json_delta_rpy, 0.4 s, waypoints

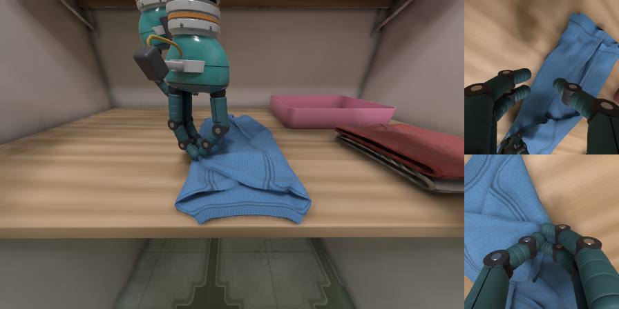R 423 62 839, 0 4 -100, 34 94 4, 0, tips 0 -4 146, 12 7 148, -12 3 146. L 587 129 905, 17 -16 -97, 53 -82 23, 26, tips 0 23 146, 12 -20 146, -12 -21 146. Base. Head 2 28. Camera 189 3 951, 88 3 -47, 3 -100 0

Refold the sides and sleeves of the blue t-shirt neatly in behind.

{"right": {"position": {"x": 0.9, "y": -1.5, "z": -5.4}, "thumb": {"thumb_x": 0.0, "thumb_y": 8.4, "thumb_z": -4.0}, "index": {"index_x": 0.0, "index_y": -8.5, "index_z": -3.6}, "middle": {"middle_x": 0.0, "middle_y": -3.1, "middle_z": -1.4}}, "left": {"position": {"x": 0.0, "y": 0.0, "z": -0.1}, "rotation": {"roll": 0.0, "pitch": -0.1, "yaw": -0.1}, "thumb": {"thumb_x": 0.0, "thumb_y": 0.3, "thumb_z": -0.3}, "index": {"index_x": 0.0, "index_y": -0.4, "index_z": 0.1}, "middle": {"middle_x": 0.0, "middle_y": 0.1, "middle_z": 0.0}}, "head": {"pan": -0.1, "tilt": 0.0}}
